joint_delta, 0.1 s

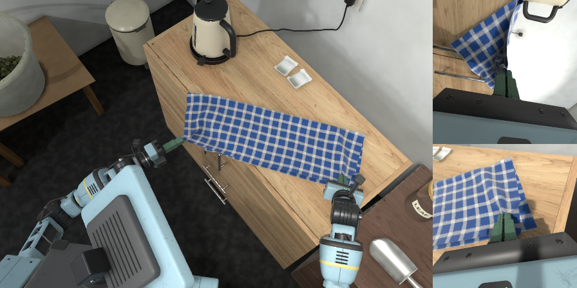R joints 26 83 27 90 75 -55 -170, 574 -661 537, 75 -15 -65, -19 -98 1, 2. L joints 86 12 -53 94 27 -24 -72, 656 -101 519, 63 -78 0, 1 0 100, 2. Torso joints 205. Camera 121 -319 1767, 39 7 -92, 12 -99 -2

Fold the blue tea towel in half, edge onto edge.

R498491507510470492528498 L491491504503485499501499
